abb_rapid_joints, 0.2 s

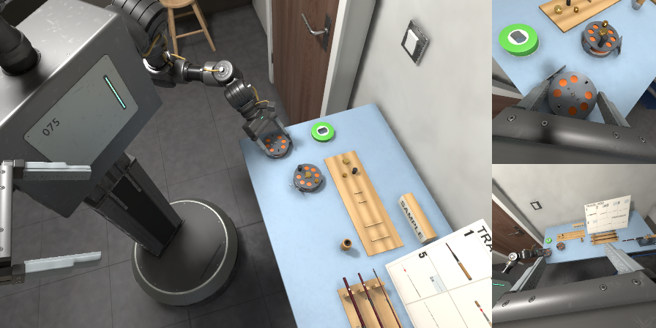R joints 131 55 -59 144 -69 21 -22, 366 -159 629, 54 61 -58, 75 -66 -1, 110. L joints -28 16 25 123 -51 -44 -141, 347 375 39, 64 -8 -76, -13 -99 0, 89. Torso joints 913. Base. Camera 643 -173 999, -31 39 -87, 87 49 -9
T_ROB_R: MoveAbsJ [131.2,54.5,-59.1,143.7,-68.7,21.1,-22.3], vmax, fine, tool0;
T_ROB_R: g_MoveTo 110.0;
T_ROB_L: MoveAbsJ [-27.9,15.5,25.5,123.1,-51.3,-44.1,-140.7], vmax, fine, tool0;
T_ROB_L: g_MoveTo 88.8;
Set_torso [913.0];
Set_base [0.0,0.0,0.0];

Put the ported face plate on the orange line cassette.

T_ROB_L: g_MoveTo 103.8;
